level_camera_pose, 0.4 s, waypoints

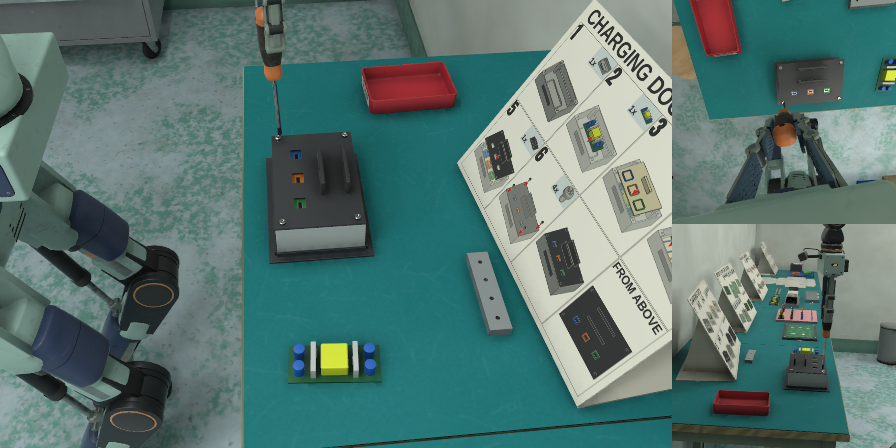R -83 444 749, 0 100 -1, 28 -1 -96, 31. Base. Camera 687, 0 74 68, 100 0 0
R479611437500600499528499404031 B500500500

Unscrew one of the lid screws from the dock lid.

R479611437501600499438500422000
